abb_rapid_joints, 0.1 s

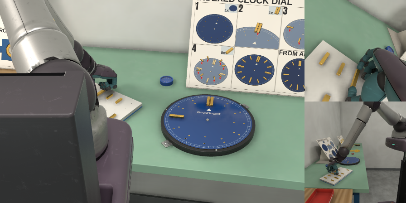R joints -27 71 -23 86 112 -11 -54, 631 35 10, 0 -1 -100, 80 -59 1, 25, tips 17 19 106, 16 74 107, 6 44 74, -10 40 66, -22 39 59. Torso joints 835. Base. Camera -539 -171 812, 82 3 -58, 2 -100 -2
MoveAbsJ [-27.5,71.0,-23.0,86.3,112.1,-10.8,-54.3], vmax, fine, tool0;
g_MoveTo 24.5;
Set_thumb [16.6,19.4,106.3];
Set_index [16.4,74.3,107.4];
Set_middle [6.4,43.6,73.9];
Set_ring [-9.8,40.2,66.2];
Set_little [-21.7,39.2,59.2];
Set_torso [834.7];
Set_base [0.0,0.0,0.0];

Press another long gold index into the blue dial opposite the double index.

MoveAbsJ [-27.5,71.1,-22.9,86.2,112.2,-10.9,-54.4], vmax, fine, tool0;
g_MoveTo 20.8;
Set_thumb [16.6,21.8,105.9];
Set_index [17.3,69.4,106.4];
Set_middle [6.4,43.7,73.8];
Set_ring [-9.8,40.2,66.3];
Set_little [-21.6,39.2,59.3];
Set_base [-0.1,0.2,0.0];
